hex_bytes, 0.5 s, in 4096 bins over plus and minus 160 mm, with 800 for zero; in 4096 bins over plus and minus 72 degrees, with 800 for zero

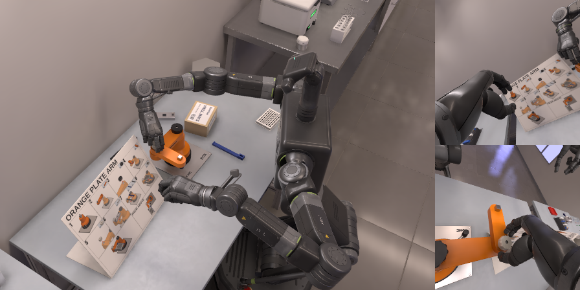R -156 1212 1139, 0 100 -1, 41 -1 -91, 46, tips 15 16 125, 23 77 126, 6 77 125, -10 40 66, -22 39 59. L -69 1051 777, -49 85 21, 78 53 -33, 30, tips 15 -24 124, 24 -69 126, 6 -69 125, -10 -40 66, -22 -40 59. Base. Camera 1423, 5 73 69, 100 -7 0

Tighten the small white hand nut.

8078067FE7FE80384EB577FF8668047FD76B7FE7FF78E8008008008008008008007FB801802800800800B09800800800800800800800800800800800800800800800800800800
